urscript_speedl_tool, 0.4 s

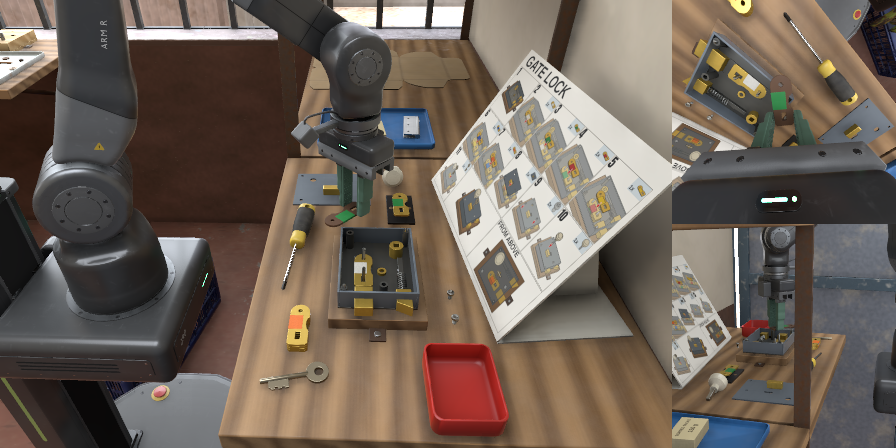R 24 431 632, 0 100 0, -68 0 73, 27. Camera 537, -1 60 80, 100 1 0

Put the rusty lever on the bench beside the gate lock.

speedl(in_tool([-0.036, 0.052, 0.013, 0.00, 0.01, -1.57]), a=5)
rq_move(255)
